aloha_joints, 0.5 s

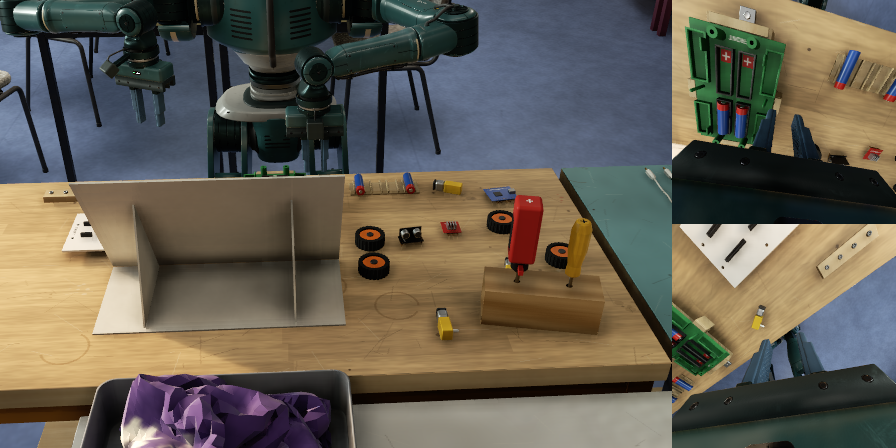R joints 96 69 -86 134 -82 96 -90, 321 -251 172, 0 0 -100, -42 -91 0, 35. L joints 92 30 -97 107 -90 84 -104, 420 83 104, 1 0 -100, 0 100 0, 23. Torso joints 410. Base. Camera 1807 39 844, -84 5 -54, 6 100 0
[1.612, 0.526, -1.691, 1.859, -1.571, 1.465, -1.815, 0.21, 1.671, 1.213, -1.499, 2.338, -1.429, 1.669, -1.570, 0.32, 0.410, 0.000, 0.000, 0.000]

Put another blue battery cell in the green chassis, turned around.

[1.593, 0.850, -1.727, 2.182, -1.640, 1.452, -1.810, 0.21, 1.671, 1.212, -1.499, 2.337, -1.429, 1.670, -1.570, 0.32, 0.410, 0.000, 0.000, 0.000]
